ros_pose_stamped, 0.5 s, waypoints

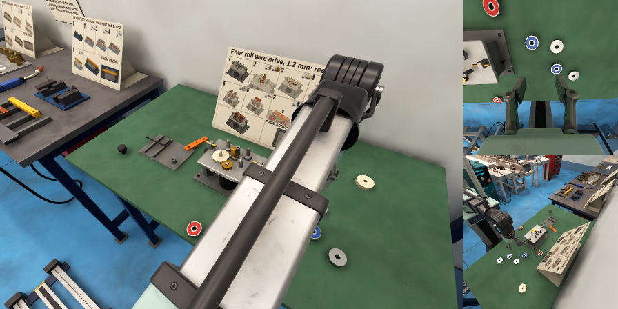R 684 -37 158, 0 0 -100, 0 -100 0, 55. Base. Camera 343 -46 546, 58 37 -72, 52 -85 -2
pose: {position: {x: 0.6841, y: -0.0368, z: 0.1584}, orientation: {x: -1.000, y: 0.002, z: 0.001, w: 0.000}}
gripper: {position: 0.0551}
base: {forward: 0.0000, left: 0.0000, turn_left: 0.000}

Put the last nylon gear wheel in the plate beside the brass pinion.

pose: {position: {x: 0.6840, y: -0.0364, z: 0.1584}, orientation: {x: -1.000, y: 0.002, z: 0.001, w: 0.000}}
base: {forward: 0.0000, left: -0.0433, turn_left: 0.000}
